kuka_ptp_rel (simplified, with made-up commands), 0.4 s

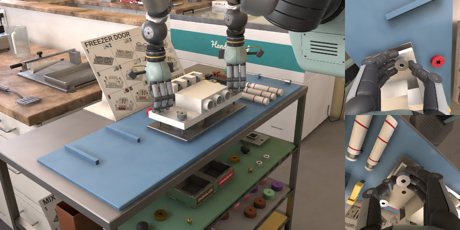R joints 98 35 -112 116 -71 -1 40, 447 -152 97, -1 1 -100, -64 77 2, 24, tips 0 -20 144, 23 16 145, 0 22 147, -23 16 146. L joints 108 20 -129 96 -57 15 -40, 543 138 99, -2 2 -100, 91 -40 -2, 24, tips 0 20 145, 23 -17 145, 0 -22 147, -23 -18 145. Torso joints 851. Base. Camera -231 930 566, 61 -67 -42, -75 -66 -4

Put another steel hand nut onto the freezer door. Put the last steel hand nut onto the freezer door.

R: PTP_REL {A1 -0.77, A2 1.15, A3 0.98, A4 1.30, A5 -0.18, A6 -1.67, A7 51.83}
R: GRIP(8.4)
L: PTP_REL {A1 1.15, A2 -0.55, A3 -1.58, A4 1.63, A5 1.78, A6 -1.17, A7 -49.75}
L: GRIP(8.5)
